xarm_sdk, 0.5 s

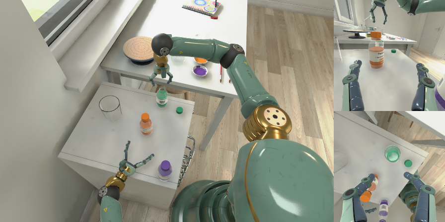R 407 -327 160, 0 1 -100, -88 -47 0, 45, tips 0 -29 96, 0 28 96. L 417 -84 71, -26 -97 0, -97 26 1, 83, tips 0 49 96, 0 -49 97. Camera 290 144 701, 10 -54 -83, -97 -24 4
right.set_servo_cartesian([407.4, -327.0, 159.8, -179.8, 0.3, -62.2])
right.set_gripper_position(465)
right.move_thumb(0.0, -28.5, 96.2)
right.move_index(0.0, 27.9, 96.4)
left.set_servo_cartesian([416.9, -83.8, 71.3, 48.9, -89.6, 26.2])
left.set_gripper_position(850)
left.move_thumb(0.0, 49.5, 96.5)
left.move_index(0.0, -49.1, 96.7)

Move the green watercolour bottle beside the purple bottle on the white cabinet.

right.set_servo_cartesian([404.5, -346.0, 140.4, -180.1, 0.2, -27.7])
right.set_gripper_position(472)
right.move_thumb(0.0, -29.1, 96.2)
right.move_index(0.0, 28.1, 96.4)
left.set_servo_cartesian([417.2, -84.3, 71.2, 46.4, -89.6, 28.8])
left.move_thumb(0.0, 49.5, 96.2)
